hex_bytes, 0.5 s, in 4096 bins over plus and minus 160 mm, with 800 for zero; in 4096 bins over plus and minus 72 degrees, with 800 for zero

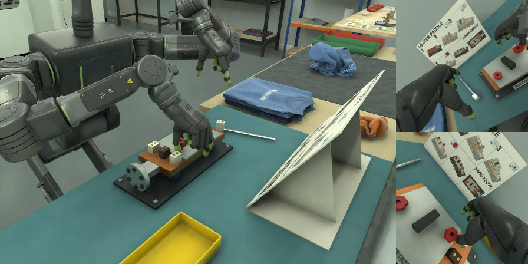R -1 438 667, 0 100 0, 95 0 -30, 38, tips 7 9 124, 15 80 126, 6 44 75, -10 40 66, -21 39 59. L 54 333 903, 0 100 0, -76 0 65, 72, tips 15 12 123, 16 -105 124, 6 -44 74, -10 -40 66, -21 -39 60. Base. Camera 1375, 1 50 86, 100 -2 0

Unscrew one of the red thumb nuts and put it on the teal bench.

8F07FF802800800800B6881E8248028008008008008008008008008008008008007F580280180080080040C800800800800800800800800800800800800800800800803802801
